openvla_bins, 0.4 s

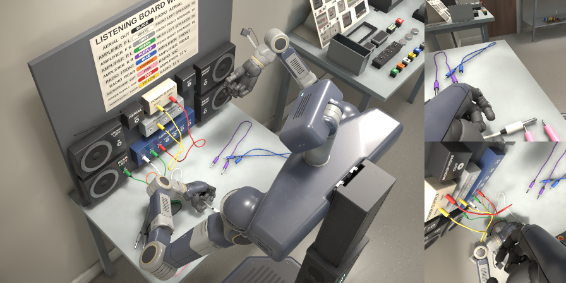R 35 -169 1569, -73 57 -38, -11 45 88, 12, tips 17 27 107, 17 66 108, 6 43 74, -10 40 66, -21 39 60. L -12 235 1763, 43 73 53, -62 66 -42, 13, tips 18 -27 107, 17 -66 108, 6 -43 74, -10 -40 66, -21 -39 60. Base. Camera 1571, 2 -62 -79

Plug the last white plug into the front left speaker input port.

128 128 128 128 128 128 32 128 128 128 128 128 128 128 128 128 128 128 128 128 128 128 149 149 145 113 117 132 33 128 128 128 128 128 128 128 128 128 128 128 128 128 128 128 128 128 128
